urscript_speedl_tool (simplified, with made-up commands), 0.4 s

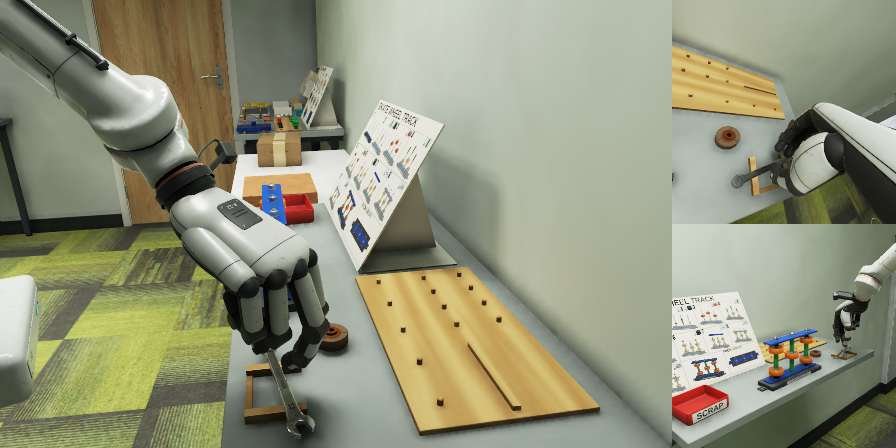R -74 324 473, 4 100 -1, 88 -4 -47, 28, tips 22 42 176, 33 91 178, 9 90 178, -14 58 94, -31 56 85. Base. Camera 1192, -1 35 94, 100 2 0

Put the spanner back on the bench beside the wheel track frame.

speedl(in_tool([0.002, 0.000, 0.000, 0.02, 0.01, -0.42]), a=5)
rq_move(203)
set_thumb([0.000, 0.000, 0.000])
set_index([0.000, 0.000, 0.000])
set_middle([0.000, 0.000, 0.000])
set_ring([0.000, 0.000, 0.000])
set_little([0.000, 0.000, 0.000])
set_base([0.000, 0.000, 0.000])
